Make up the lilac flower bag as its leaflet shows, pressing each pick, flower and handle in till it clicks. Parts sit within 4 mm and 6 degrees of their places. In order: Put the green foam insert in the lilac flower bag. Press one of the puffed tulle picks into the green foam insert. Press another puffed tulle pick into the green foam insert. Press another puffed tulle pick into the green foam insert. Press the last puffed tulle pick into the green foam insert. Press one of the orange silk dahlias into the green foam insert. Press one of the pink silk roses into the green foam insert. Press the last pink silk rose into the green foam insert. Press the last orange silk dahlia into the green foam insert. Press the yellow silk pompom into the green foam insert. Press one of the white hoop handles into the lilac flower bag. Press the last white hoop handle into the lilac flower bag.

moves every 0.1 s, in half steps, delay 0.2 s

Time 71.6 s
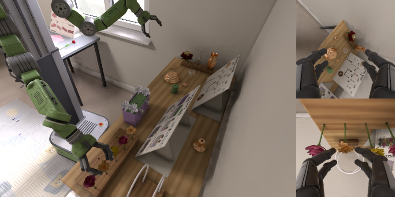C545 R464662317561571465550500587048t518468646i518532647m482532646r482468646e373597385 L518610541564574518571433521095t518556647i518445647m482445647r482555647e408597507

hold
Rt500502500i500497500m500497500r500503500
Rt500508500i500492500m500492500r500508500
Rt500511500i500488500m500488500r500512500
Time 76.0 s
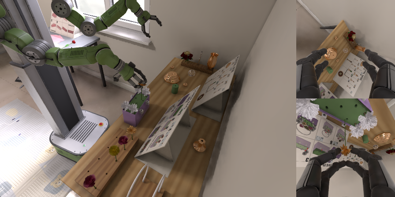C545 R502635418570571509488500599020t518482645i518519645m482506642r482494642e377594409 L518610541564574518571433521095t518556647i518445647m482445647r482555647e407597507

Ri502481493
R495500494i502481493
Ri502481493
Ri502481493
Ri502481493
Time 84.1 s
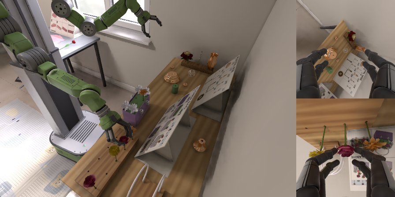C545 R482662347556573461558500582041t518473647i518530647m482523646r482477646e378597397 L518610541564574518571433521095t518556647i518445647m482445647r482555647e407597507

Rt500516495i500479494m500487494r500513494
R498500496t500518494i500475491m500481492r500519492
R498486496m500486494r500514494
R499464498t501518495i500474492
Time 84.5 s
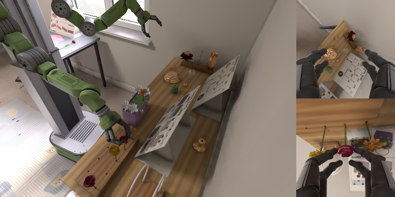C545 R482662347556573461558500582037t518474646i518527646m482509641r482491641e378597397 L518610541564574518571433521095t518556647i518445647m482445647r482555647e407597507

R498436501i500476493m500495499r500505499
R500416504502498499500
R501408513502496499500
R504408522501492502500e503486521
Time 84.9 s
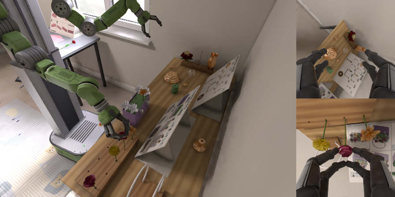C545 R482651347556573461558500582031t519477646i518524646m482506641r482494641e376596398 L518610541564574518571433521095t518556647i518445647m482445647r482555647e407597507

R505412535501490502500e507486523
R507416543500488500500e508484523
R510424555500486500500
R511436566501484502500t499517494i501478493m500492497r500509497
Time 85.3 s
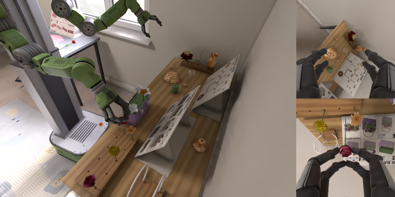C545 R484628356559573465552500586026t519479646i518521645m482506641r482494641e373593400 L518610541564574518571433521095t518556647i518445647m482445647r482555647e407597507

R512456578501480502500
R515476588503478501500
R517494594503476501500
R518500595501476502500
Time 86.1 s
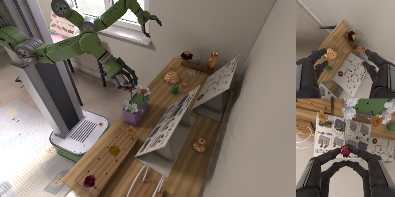C545 R492617395566573484523500597021t518482646i518519646m482506642r482495642e373591408 L518610541564574518571433521095t518556647i518445647m482445647r482555647e407597507

R505538535500488500500
R502536514
R497542504
R496548500502498499500
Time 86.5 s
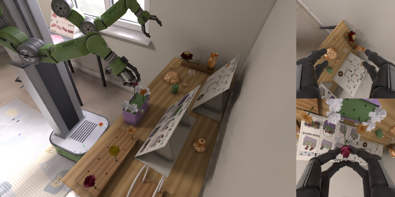C545 R494623405567573490515500599020t518482645i518518646m482506642r482495642e372593409 L518610541564574518571433521095t518556647i518445647m482445647r482555647e407597507

R496544497
R497532495
R497518495
hold
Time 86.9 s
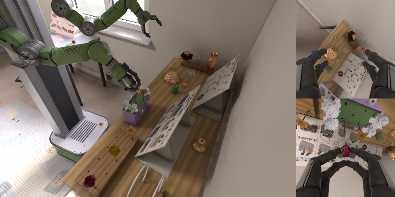C545 R494632406568573491514500599020t518482645i518518646m482506642r482495642e371595409 L518610541564574518571433521095t518556647i518445647m482445647r482555647e407597507

hold
R496504495
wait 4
R505508487
R512512479
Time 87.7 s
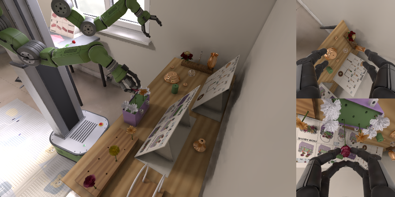C545 R494633406568573491514500599020t518482645i518518646m482506642r482495642e371595409 L518610541564574518571433521095t518556647i518445647m482445647r482555647e407597507

R511516482503500501500
R505520487
R501524493
R496530497
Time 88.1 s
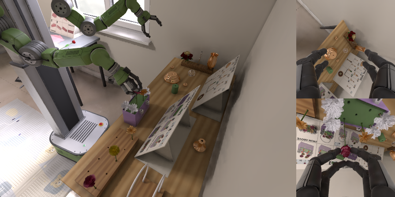C545 R496636403568573491514499599020t518482645i518518646m482506642r482495642e374595408 L518610541564574518571433521095t518556647i518445647m482445647r482555647e407597507

R496538497
R496544495
R497538495
R496530495
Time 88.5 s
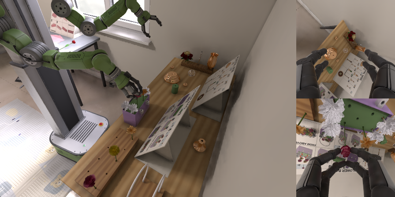C545 R496642403567573491514499599020t518482645i518518646m482506642r482495642e374596408 L518610541564574518571433521095t518556647i518445647m482445647r482555647e407597507

R496524497
R496520497
R497512495
hold
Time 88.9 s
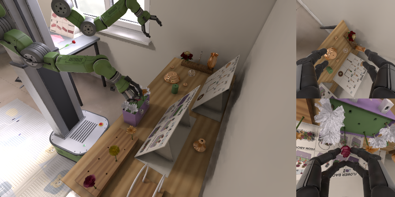C545 R497648403568573491514499599020t518482645i518518646m482506642r482495642e374597409 L518610541564574518571433521095t518556647i518445647m482445647r482555647e407597507

hold
hold
R496508495t501511496i500485494m500493497r500506497
R496504495t500504499i500495498m500498499r500502499
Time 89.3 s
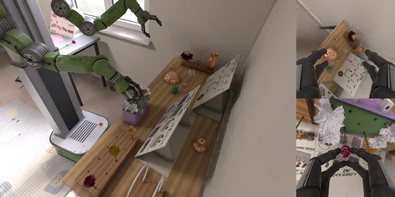C545 R497648403568573491514499599020t518482645i518518646m482506642r482495642e375597408 L518610541564574518571433521095t518556647i518445647m482445647r482555647e407597507

Rt500499500i500501500m500501500r500499500
Rt500499500i500501500r500499500
Rt500498500i500501500m500502500r500498500
Rt500498500i500501500m500502500r500498500
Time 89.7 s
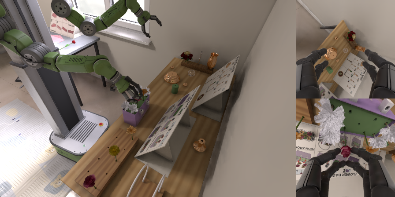C545 R496648403568573491514499599024t518481646i518520646m482508642r482493642e374597408 L518610541564574518571433521095t518556647i518445647m482445647r482555647e407597507

Rt500495500i500505500m500508501r500492501
Rt500489500i500510500m500517503r500482503
Rt500489500m500517503r500482503
Rt501495501i500504501m500513503r500486503
Rt501501501m500507502
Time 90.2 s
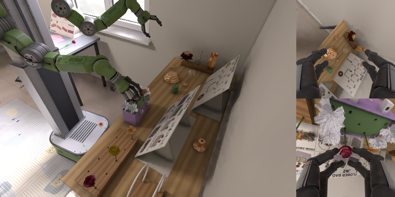C545 R496648403567573491514499599036t518474646i518526646m482515643r482485643e374597408 L518610541564574518571433521095t518556647i518445647m482445647r482555647e407597507

R496500495i500499500m500504501r500496501
R496482495
R497466495t500498500i500502500m500504500r500496500
R493460486500502500500t500496500i500504500m500505500r500495500
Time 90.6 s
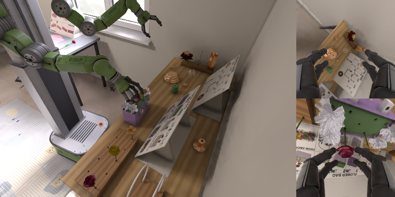C545 R496648403568573491514499599044t519470647i518530647m482528646r482472646e374597408 L518610541564574518571433521095t518556647i518445647m482445647r482555647e407597507

R488464475500504500500i500504500
R486480469501506502500m500503500r500497500
R482496462501506502500t500499500
R476508443500510500500
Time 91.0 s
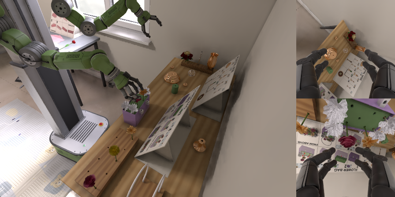C545 R495640400568573490516499599050t519467647i518533647m482533646r482467646e373596408 L518610541564574518571433521095t518556647i518445647m482445647r482555647e407597507

R468512422500516500500
R460516410501518502500
R458518405500520500500
R457520403498520501500
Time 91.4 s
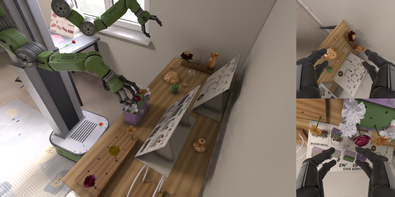C545 R490640389566573484524499597052t519466647i518534647m482534646r482466646e370596407 L518610541564574518571433521095t518556647i518445647m482445647r482555647e407597507

R457520403499520503500
R459520402501520502500
R460520404500520500500
R457520403498520501500
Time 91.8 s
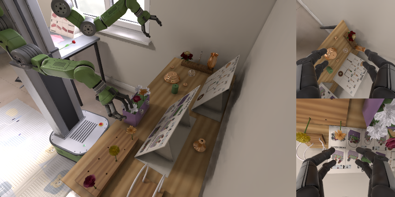C545 R481643368563573475538499592052t519466647i518534647m482534646r482466646e366597404 L518610541564574518571433521095t518556647i518445647m482445647r482555647e407597507

R457520403499520503500
R460520404499520503500
R460520404499522503500
R458520405501522502500
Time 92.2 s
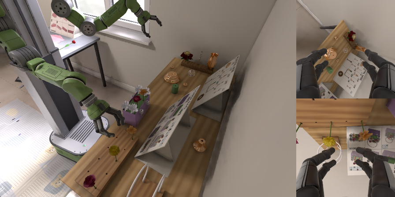C545 R472646347559573465552499586052t519466647i518534647m482534646r482466646e366598401 L518610541564574518571433521095t518556647i518445647m482445647r482555647e407597507

R458520405500520500500
R460522404498520501500
R460520406499520503500
R464518413501518502500
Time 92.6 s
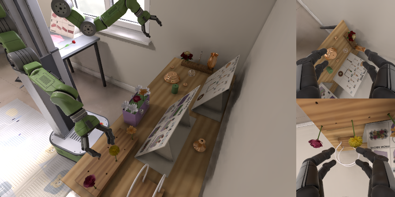C545 R463649326552573457565499576052t519466647i518534647m482534646r482466646e368597395 L518610541564574518571433521095t518556647i518445647m482445647r482555647e407597507

R469518424501516502500
R478514444498510501500
R487512467498506501500
R494508483
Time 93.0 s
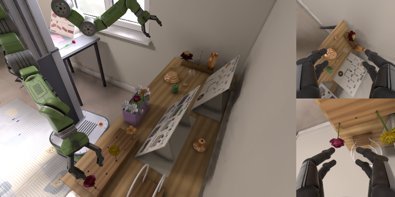C545 R455652307545574450575500567052t519466647i518534647m482534646r482466646e372596387 L518610541564574518571433521095t518556647i518445647m482445647r482555647e407597507

hold
hold
hold
hold
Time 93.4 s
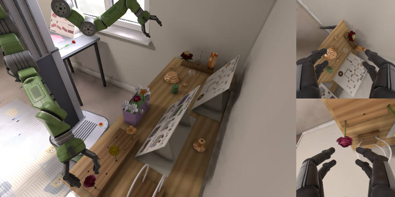C545 R453653303544573448576500564052t519466647i518534647m482534646r482466646e372595385 L518610541564574518571433521095t518556647i518445647m482445647r482556647e407597507

hold
R501506497
R504506498
hold
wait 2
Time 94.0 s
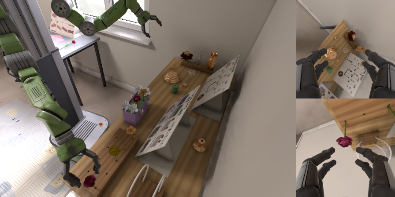C545 R453653303544573448576501564052t519466647i518534647m482534646r482466646e372595385 L518610541564574518571433521095t518556647i518445647m482445647r482555647e407597507

R501518493
R504530489502500499500
R507538486
R507540486
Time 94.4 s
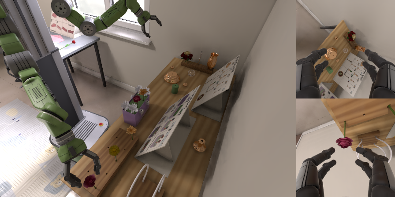C545 R454656302544573448577500564052t519466647i518534647m482534646r482466646e373595384 L518610541564574518571433521095t518556647i518445647m482445647r482555647e407597507

R505536487
R504528489
hold
hold
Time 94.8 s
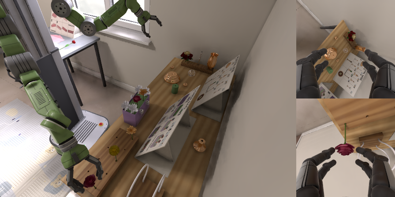C545 R455661300544573448577500564052t519466647i518534647m482534646r482466646e376595381 L518610541564574518571433521095t518556647i518445647m482445647r482555647e407597507

R501508497
Rt500503500i500497500m500497500r500502500
Rt500509500i500492500m500492500r500508500
Rt500512500i500488500m500488500r500512500
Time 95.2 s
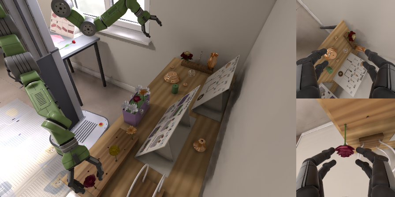C545 R455662301544573448577500564052t519466647i518534647m482534646r482466646e376595381 L518610541564574518571433521095t518556647i518445647m482445647r482555647e407597507

Rt500513500i500488500m500488500r500512500
Rt500499499i500500499m500488500r500512500
Rt500505498i500493498m500498499r500502499
R500508496t500511496i500483495m500492496r500508496
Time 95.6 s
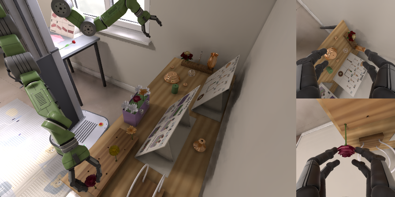C545 R455662300544573448577500564040t519474648i518530648m482522646r482478646e376595381 L518610541564574518571433521095t518556647i518445647m482445647r482555647e407597507

Rt500518494i500476492m500485493r500515493
R500502496t500519494i500474491m500483493r500517493
R500486496t500519494i500473492
R501464497m500495498r500505498
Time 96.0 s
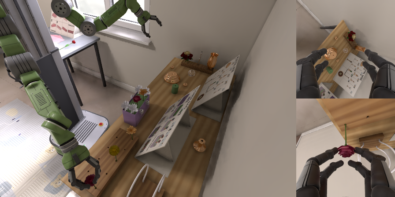C545 R455662300544573448577500564036t519476646i518528646m482510642r482490642e376595381 L518610541564574518571433521095t518556647i518445647m482445647r482555647e407597507

R503436505i500475492m500496499r500504499
R504418518502494499500
R512426545502488499500
R520446570501484502500
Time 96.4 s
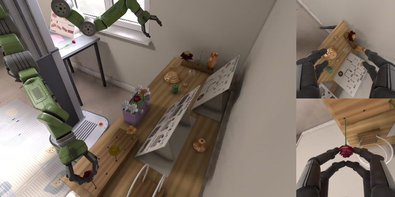C545 R456651302544573448576500565029t519479646i518524646m482506641r482494641e374594383 L518610541564574518571433521095t518556647i518445647m482445647r482555647e407597507

R525462587501480502500
R528472593500478500500
R529478595502478499500
R529480595502478499500
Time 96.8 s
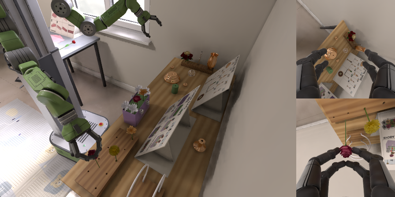C545 R460638319550573454568500573025t519480646i518522646m482506641r482494641e370594391 L518610541564574518571433521095t518556647i518445647m482445647r482555647e407597507

R527480596503476501500
R527480596503476501500t500516494i500479492m500492497r500508497
R527478596502478499500
R527478596502478499500
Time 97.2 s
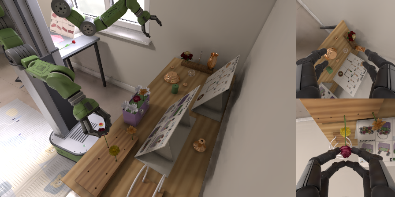C545 R467632340557573463555500583023t519481645i518520645m482506641r482494641e365595399 L518610541564574518571433521095t518556647i518445647m482445647r482555647e407597507

R527478596500476500500
R527478596501476502500
R525478596503478501500
R524478595502478499500e513496518
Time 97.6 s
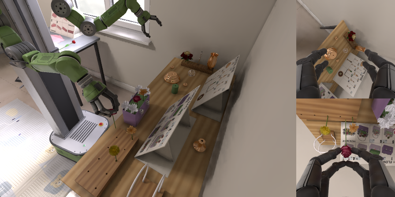C545 R473627362562573472541500591021t519483645i518520645m482506641r482494641e362594405 L518610541564574518571433521095t518556647i518445647m482445647r482555647e407597507

R527478596502476499500e519496518
R526480594503476501500e527492516
R524484584503480501500e531488514
R520490570501482502500e531490514
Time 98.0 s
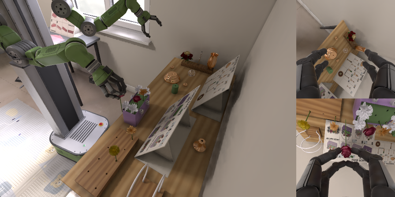C545 R480620387566573484524500597020t519483645i518520645m482506641r482494641e362594408 L518610541564574518571433521095t518556647i518445647m482445647r482555647e408597507

R513496551500486500500e531492514
R510502535502490499500e528494513
R510510540503490501500e531494514
R515518555501486502500e536496516
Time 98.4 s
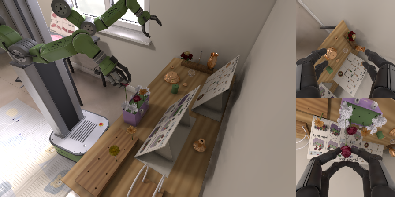C545 R483619399567573489515500599020t519483645i518520645m482506641r482494641e364593409 L518610541564574518571433521095t518556647i518445647m482445647r482555647e407597507

R520530572500482500500e539498522
R522540580502480499500e543502522 Le530494521
R519548569502484499500
R511550548500488500500
